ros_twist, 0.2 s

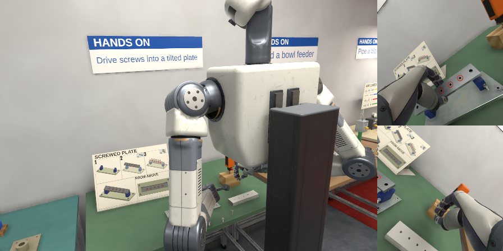R 390 -202 123, 42 6 -91, 90 14 42, 3, tips 15 38 124, 24 58 125, 7 55 125, -10 41 63, -21 40 57. L 395 68 87, 47 0 -88, -88 1 -47, 29, tips 14 -23 124, 22 -68 126, 5 -68 125, -10 -43 56, -22 -42 51. Base. Camera -455 463 701, 88 -40 -26, -43 -90 -5

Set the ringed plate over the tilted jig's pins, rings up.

right_twist: {linear: {x: 0.000, y: 0.000, z: 0.000}, angular: {x: 0.00, y: 0.00, z: 0.00}}
right_gripper: {position: 0.000}
right_thumb: {thumb_x: 0.000, thumb_y: 0.000, thumb_z: 0.000}
right_index: {index_x: 0.000, index_y: 0.000, index_z: 0.000}
right_middle: {middle_x: 0.000, middle_y: 0.000, middle_z: 0.000}
right_ring: {ring_x: 0.000, ring_y: 0.000, ring_z: 0.000}
right_little: {little_x: 0.000, little_y: 0.000, little_z: 0.000}
left_twist: {linear: {x: 0.013, y: -0.005, z: -0.018}, angular: {x: 0.02, y: 0.04, z: -0.07}}
left_gripper: {position: 0.015}
left_thumb: {thumb_x: -0.006, thumb_y: -0.001, thumb_z: 0.001}
left_index: {index_x: 0.000, index_y: 0.000, index_z: 0.000}
left_middle: {middle_x: 0.000, middle_y: 0.000, middle_z: 0.000}
left_ring: {ring_x: 0.000, ring_y: 0.000, ring_z: 0.000}
left_little: {little_x: 0.000, little_y: 0.000, little_z: 0.000}
cmd_vel: {linear: {x: 0.000, y: 0.000}, angular: {z: 0.00}}
